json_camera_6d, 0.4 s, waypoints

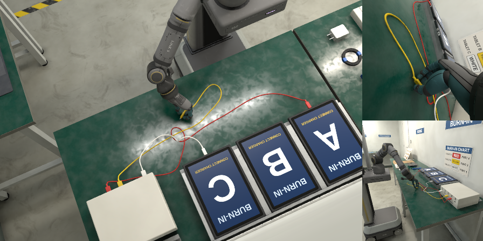R 6 -25 1376, -5 53 85, 87 45 -22, 14, tips 13 26 104, 20 52 105, 5 52 105. Base. Camera 2081, -7 -33 -94
{"arm": {"position": [0.006, -0.025, 1.376], "rotation": [0.495, -0.724, 0.480, 0.867, 0.446, -0.222], "gripper": 0.014, "thumb": [0.013, 0.026, 0.104], "index": [0.020, 0.052, 0.105], "middle": [0.005, 0.052, 0.105]}, "base": [0.000, 0.000, 0.000]}

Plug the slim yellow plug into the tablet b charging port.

{"arm": {"position": [0.005, -0.024, 1.380], "rotation": [0.494, -0.725, 0.479, 0.867, 0.447, -0.219], "gripper": 0.000, "thumb": [0.014, 0.039, 0.101], "index": [0.019, 0.046, 0.103], "middle": [0.005, 0.046, 0.103]}, "base": [0.000, 0.000, 0.000]}
